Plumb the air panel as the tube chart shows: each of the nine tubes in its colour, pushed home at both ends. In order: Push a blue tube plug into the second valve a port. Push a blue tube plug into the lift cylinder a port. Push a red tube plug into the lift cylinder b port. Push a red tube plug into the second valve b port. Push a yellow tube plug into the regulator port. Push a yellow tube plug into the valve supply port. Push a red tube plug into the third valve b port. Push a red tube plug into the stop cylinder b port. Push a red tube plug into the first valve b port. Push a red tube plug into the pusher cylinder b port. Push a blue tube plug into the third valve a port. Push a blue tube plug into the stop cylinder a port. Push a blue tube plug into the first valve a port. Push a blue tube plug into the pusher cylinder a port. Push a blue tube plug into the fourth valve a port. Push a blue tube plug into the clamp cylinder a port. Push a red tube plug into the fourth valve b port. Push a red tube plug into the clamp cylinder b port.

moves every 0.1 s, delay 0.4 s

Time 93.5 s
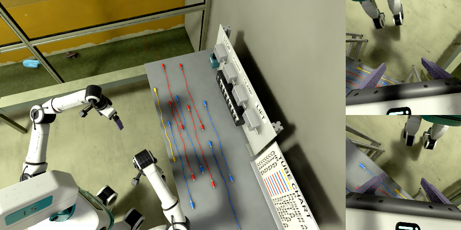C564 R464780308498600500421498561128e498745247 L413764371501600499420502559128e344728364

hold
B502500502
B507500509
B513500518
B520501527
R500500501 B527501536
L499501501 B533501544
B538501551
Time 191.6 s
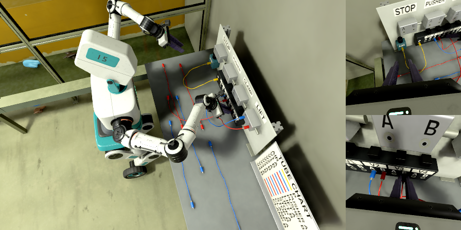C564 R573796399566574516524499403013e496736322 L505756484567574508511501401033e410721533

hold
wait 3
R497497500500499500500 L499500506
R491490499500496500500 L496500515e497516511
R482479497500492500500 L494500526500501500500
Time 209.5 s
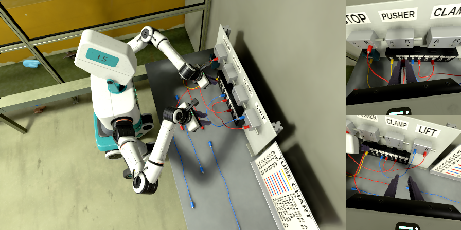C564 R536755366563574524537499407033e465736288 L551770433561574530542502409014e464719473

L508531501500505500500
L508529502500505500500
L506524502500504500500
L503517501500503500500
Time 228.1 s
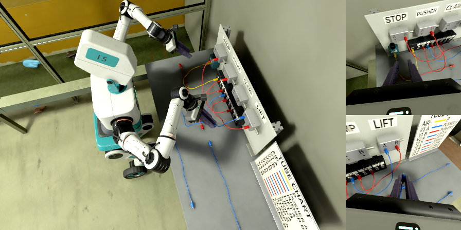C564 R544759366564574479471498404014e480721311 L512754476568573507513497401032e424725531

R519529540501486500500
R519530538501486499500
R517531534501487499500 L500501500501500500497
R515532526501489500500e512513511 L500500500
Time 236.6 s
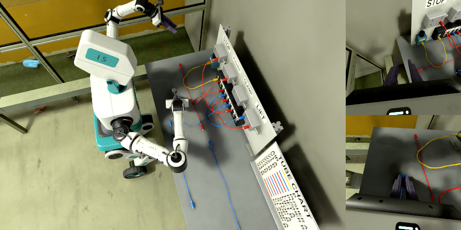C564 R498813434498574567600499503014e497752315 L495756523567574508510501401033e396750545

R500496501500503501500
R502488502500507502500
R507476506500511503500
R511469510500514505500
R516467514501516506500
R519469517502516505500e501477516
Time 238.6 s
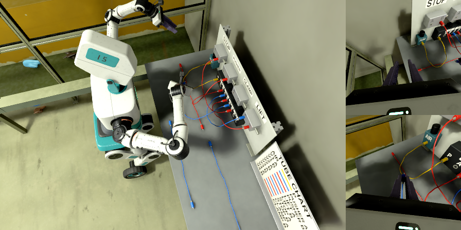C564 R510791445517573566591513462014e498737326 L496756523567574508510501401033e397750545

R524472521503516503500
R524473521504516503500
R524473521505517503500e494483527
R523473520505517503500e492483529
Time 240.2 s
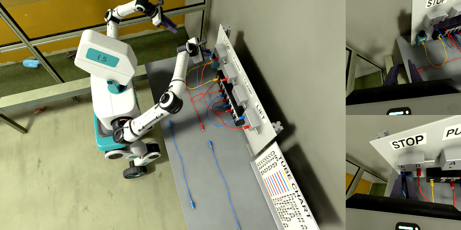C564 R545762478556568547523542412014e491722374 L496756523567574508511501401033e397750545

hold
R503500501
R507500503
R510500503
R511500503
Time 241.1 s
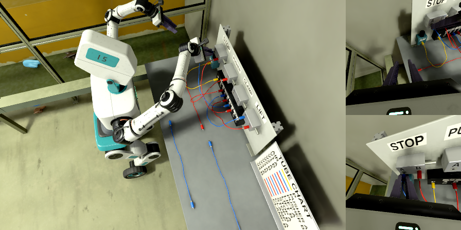C564 R549763480557568547521543412014e492725377 L495756523567574508511501401033e397750545

R503500500
R499500499
R498500499
hold
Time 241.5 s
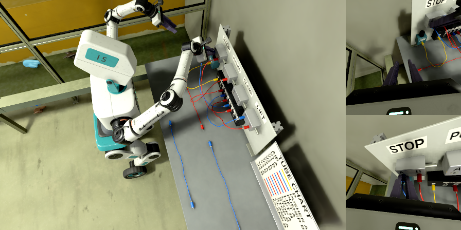C564 R551763480556568547521543412014e492726378 L495756523567574508511501401033e397750545

hold
R498500499500500500514
R498500499500500500511
hold
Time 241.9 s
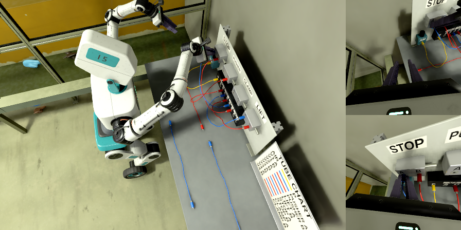C564 R551763480557567547522543412014e492725377 L496756523567574508510501401033e397750545

hold
hold
R496496497499499500500
R491490494498495500500
R483482486497490499500
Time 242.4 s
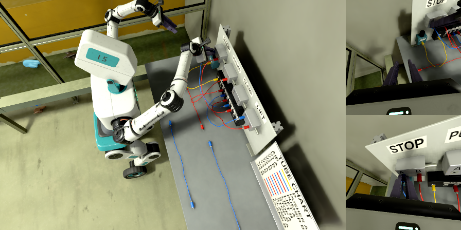C564 R551764480557567547522543412025e492725377 L496756523567574508510501401033e397750545

R475476477497486499500
R470479470496483499504
R470489466495481498500
R472500463495481498500
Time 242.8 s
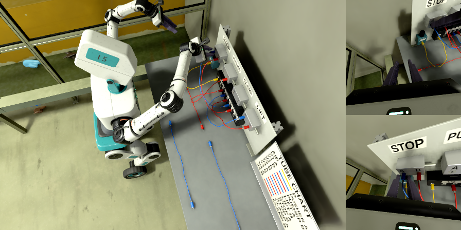C564 R548760478555568549527541413025e492722371 L495756523567574508510501401033e397750545

R473509460495481498500e503508449
R474516458495481498500
R474521457496481497500
R475524456496482497500
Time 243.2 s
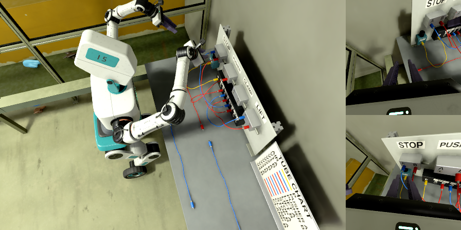C564 R536753464544569558550535421029e494721350 L496756523567574508510501401033e397750545

R475524455496482497500
R474524455496481497500
R474524455496481497504
R474524455497482497500
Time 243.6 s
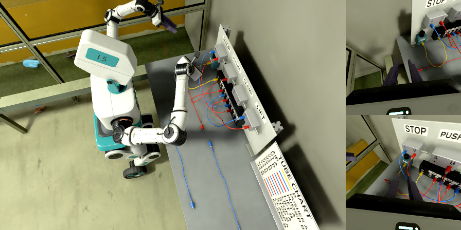C564 R527759448532570564570528434029e495726333 L495756523567574508510501401033e396750545

R474523455497482496500
R474523455497481496500
R474523455498481496500
R475524454499481496500
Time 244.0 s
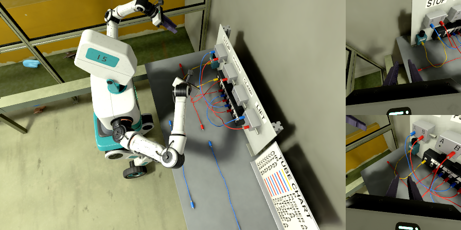C564 R515770426517572567588519457029e489742307 L496756523567574508510501401033e396750545

R475524453498481496500
R475525455498481496500
R476526458499481496504
R479529464500482496500
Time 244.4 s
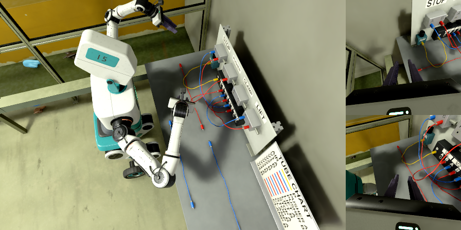C564 R504779406504573569598511483033e477754290 L496756523567574508510501401033e396750545

R484533471500483496500
R490530481500486497500
R495522492499491498497
R499513498499495499500
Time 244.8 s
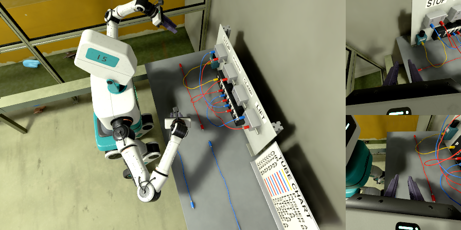C564 R496789389492573568600505507033e464761282 L496756523567574508510501401033e396750545

hold
hold
hold
R500500500
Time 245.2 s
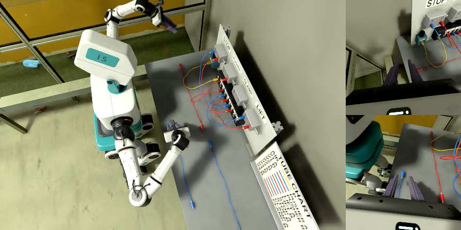C564 R491801381482573566596499527037e456764279 L496756523567574508510501401033e396750545

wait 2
R498506505500500500503
R496512511500500500495
R495517515500501500500
R494519517
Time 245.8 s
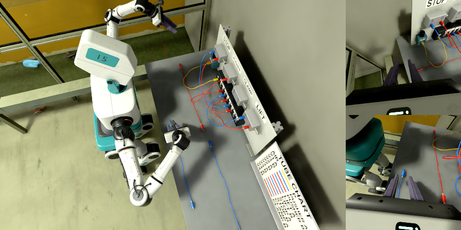C564 R491802381481574565596499529034e457764279 L496756523567574508510501401033e396750545

R495517516
R497513512
R497509508
R498506505
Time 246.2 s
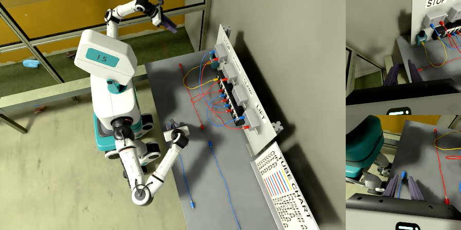C564 R489808386481574565596499528037e460764280 L496756523567574508511501401033e396750545

hold
hold
R499503502500500500471
hold
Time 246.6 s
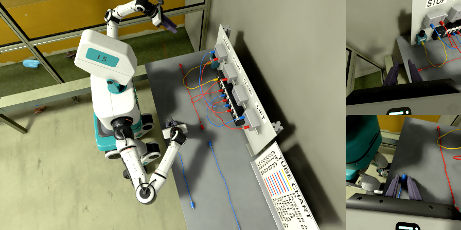C564 R487813391482574565596499528029e463765281 L496756523567574508510501401033e397750545

hold
hold
hold
hold
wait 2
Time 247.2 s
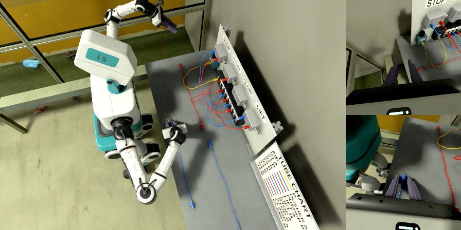C564 R487813391481574565596499528014e463765281 L495756523567574508510501401033e396750545

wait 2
R500493502500502500500
R502482503500505500500
R509466507500510500500e502490501 Le499500500
R515456511500513500500
R516458513500514500500
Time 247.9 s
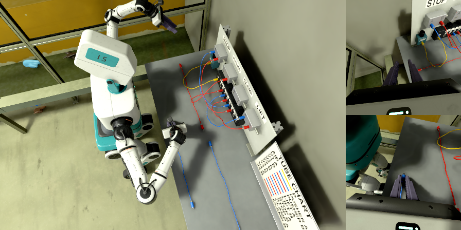C564 R487813391482574565596499528014e463765281 L495756523567574508511501401033e396750545

R515467513501513500500
R510481508501508500500
hold
hold
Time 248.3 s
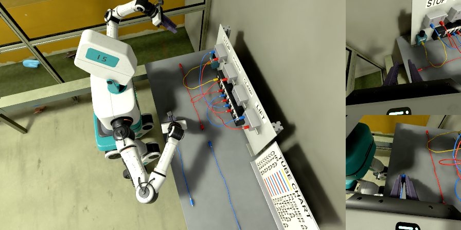C564 R492797395493574567599499512014e466760283 L495756523567574508511501401033e396750545

hold
hold
hold
R505491504500504500500
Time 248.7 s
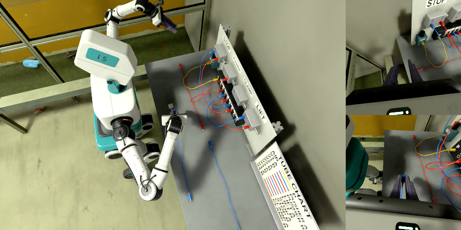C564 R495790397499574567600499502014e468759284 L496756523567574508511501401033e396750545

R511480509500509500500
R517469515500513500500
R521461519500517500500
R524458520500519499500e522471521
R524459521501519499500e520468525
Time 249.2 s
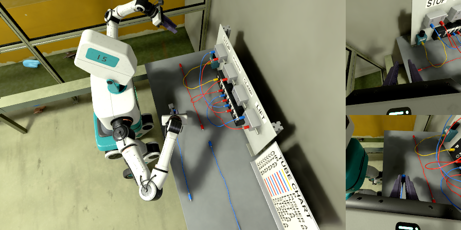C564 R496788398502574568600499498014e470757286 L496756523567574508510501401033e396750545

R525463521501519500500e518468527
R528467521501519500500
R530475522500519499500
R532485523500519499500
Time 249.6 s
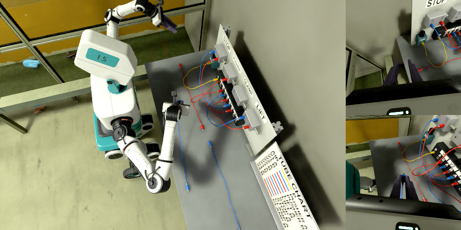C564 R506771406519574564596499472014e480745295 L496756523567574508511501401033e396750545

R535496524500519499500
R537504525501519499500
R539512527501518499500e514486539
R541517527501518500500e513488542
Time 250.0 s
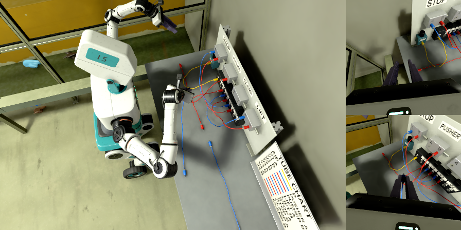C564 R518758416537574556584499446014e487732310 L495756523567574508511501401033e397750545

R541519527501519500500
R539521525500518499500
R534524522500516499500
R529528517500514499500
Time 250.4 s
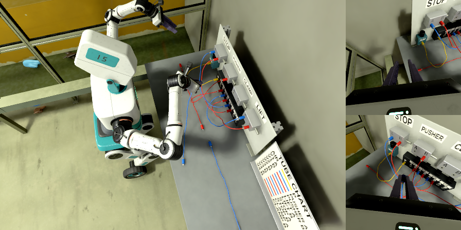C564 R534760427551574544566499424014e493725328 L495756523567574508511501401033e396750545

R521531511500512499500
R513534506501509500500
R508534502501507500500
R506533501500506500500
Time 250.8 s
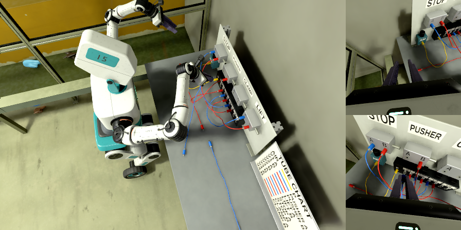C564 R549770438561574529543499410014e497726347 L495756523567574508511501401033e397750545

R505532501499505500500
R505529501500505500500
R504521501500504500500e502506508
R502513501500502500500
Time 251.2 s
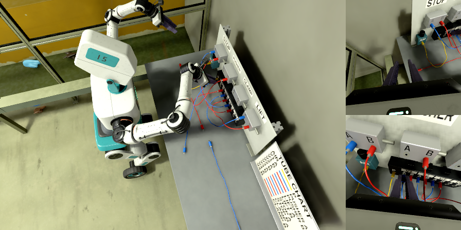C564 R554782440564574521532500405014e499730353 L496756523567574508511501401033e396750545

R500506500
hold
hold
hold
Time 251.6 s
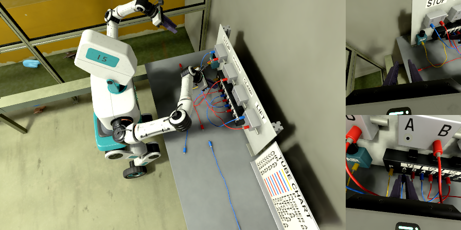C564 R556795441566574516524499403014e501734358 L496756523567574508511501401033e397750545

hold
hold
hold
R505499502
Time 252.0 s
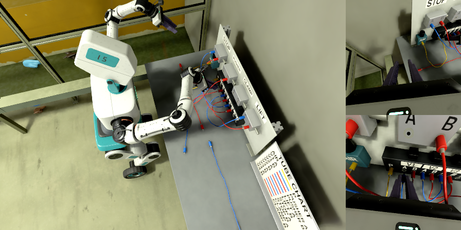C564 R556796441566574516524499403014e501735358 L496756523567574508510501401033e396750545

R509499503
R511500503
R511500502
R511499502
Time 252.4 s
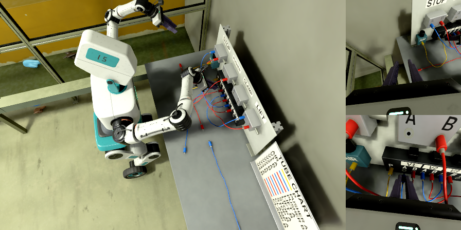C564 R556796441566574516524499403014e501735358 L496756523567574508510501401033e396750545

R513499503
hold
hold
R503499500
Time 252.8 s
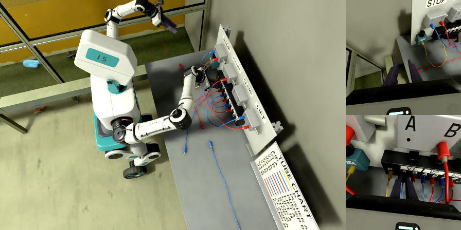C564 R560796442565574516524499403014e502736360 L495756523567574508511501401033e396750545

R499499499
R498499499
hold
hold
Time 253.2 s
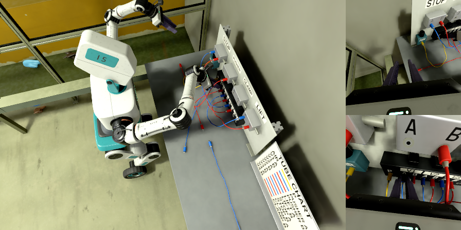C564 R561796443565575515524499403014e502737360 L495756523567574508510501401033e396750545

R498499500500500500515
R498499500500500500511
hold
hold
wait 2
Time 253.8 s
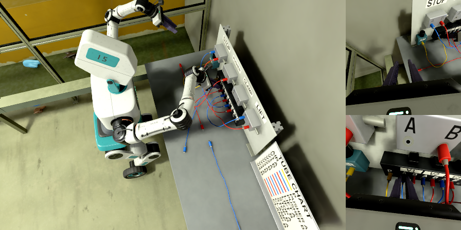C564 R561796443566574516524499403014e502736360 L496756523567574508510501401033e397750545

R497496499 L500501495500501500500
R491489498 L501503486500503500500
R482479495 L502506473500507500500
R472469493 L502509459500511500500
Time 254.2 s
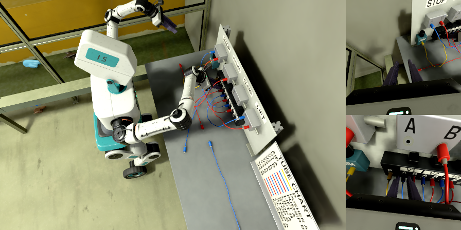C564 R561796442566574516524499403025e502736360 L495756523567574508510501401033e396750545

R466462492e487473489 L502511449500513500500e507491498
R464459491 L502511446499513500500
R465459488 L502511446499513500500
R467460485 L502513446499514500500
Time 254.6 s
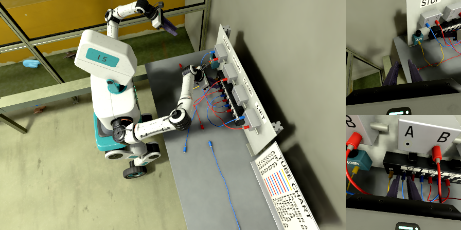C564 R555789441566573516524499403025e500731356 L496758514567574503503501400033e398749545

R472463477499500501504 L502513446500514500500
R478467466 L501512446500514500500e521485493
R487474456500499501500 L502511446499513500500e522483491
R495481449 L502510447499513500500
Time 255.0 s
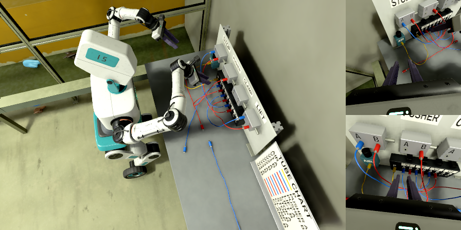C564 R540771436566573516524500403025e493720350 L498763491566574489483501401033e405744543

R500486446499499501500 L502511447499514500500
R502489446499498501500 L502512447499514499500
R502490446e482516451 L502512447500514499500e532487482
R501490445500499500500e479517454 L502511446500514500500e533486479
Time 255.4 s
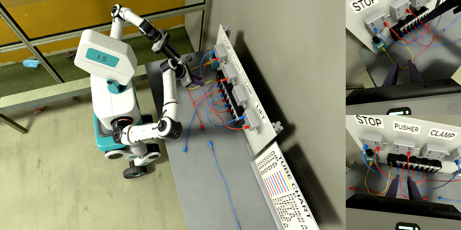C564 R532757420566573517526500403029e488717331 L500768467562574476464501407033e416737540

R502490445500499500500e479521457 L501511447499513500500e535489477
R504492445499498501500e479523461 L501512447499513500500e535493475
R505495446499498501504 L501511447499513499500e535495472
R507497446 L501511447499513499500e534497469
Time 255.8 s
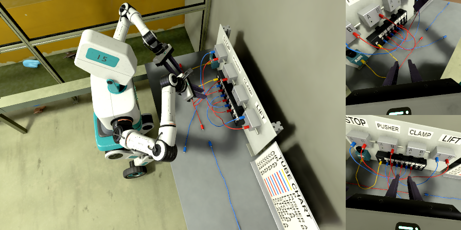C564 R533753399565574518528500404029e483722315 L501773446557574465447501415033e427732534

R508499446500499500500 L501510447500514500500
R509503446 L502511447500514500500
R510505446499499500500 L502511447499513499500
R511505447499498500500 L502512448499513499500
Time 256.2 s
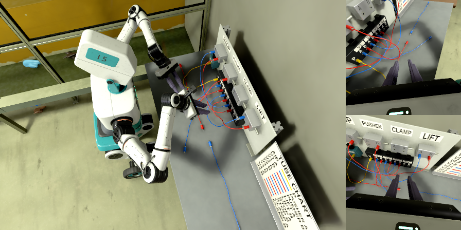C564 R535749371564574521531500405029e472736293 L502779419548574453429501429033e447728519

R511506447 L502511448499513500500e526510460
R512506446500499500500 L502511447499513500500
R512506448500499500504 L502513448499513499500
R511506450499499500500 L502516451499513499500
